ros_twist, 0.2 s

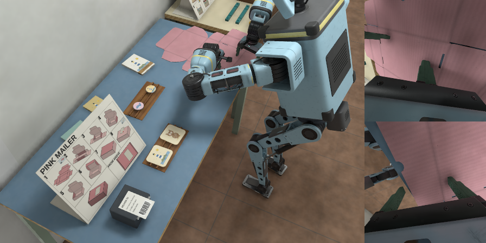R 338 -105 810, 9 0 -100, 100 0 9, 110. L 425 52 816, 1 -50 -86, 0 86 -50, 0. Base. Camera -247 1306 2041, 38 -51 -77, -81 -59 0

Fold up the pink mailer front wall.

right_twist: {linear: {x: -0.024, y: 0.000, z: 0.003}, angular: {x: 0.00, y: 0.00, z: 0.00}}
right_gripper: {position: 0.110}
left_twist: {linear: {x: -0.013, y: 0.001, z: 0.003}, angular: {x: 0.00, y: 0.00, z: 0.00}}
left_gripper: {position: 0.000}
cmd_vel: {linear: {x: 0.000, y: 0.000}, angular: {z: 0.00}}
